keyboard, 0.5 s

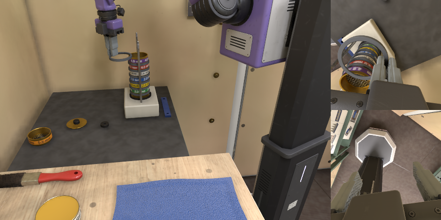R 312 213 1107, 0 100 0, 66 0 75, 94. L -202 294 972, 2 100 3, -83 0 56, 8. Base. Camera 1339, 0 49 87, 100 1 0

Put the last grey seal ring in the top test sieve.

L> d49 f6 w42 k2 q1 j1 x2
